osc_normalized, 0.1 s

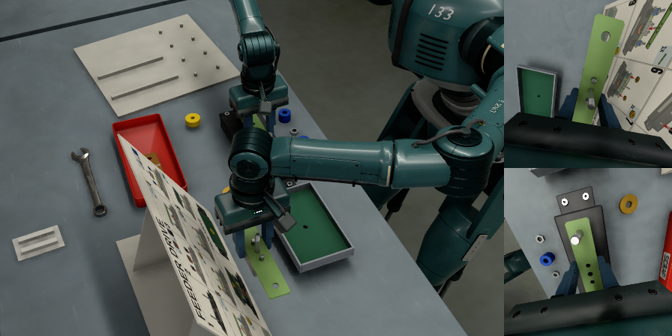R 398 -115 71, -1 1 -100, 100 -8 -1, 35. L 579 222 157, 0 -1 -100, 100 -8 0, 36. Base. Camera 933 973 1128, -31 -65 -69, -90 44 -2

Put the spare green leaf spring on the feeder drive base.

[0.000, 0.000, 0.000, 0.000, 0.000, 0.000, 1.00, 0.000, 0.000, 0.000, 0.000, 0.000, 0.000, 0.53, 0.000, 0.000, 0.000]
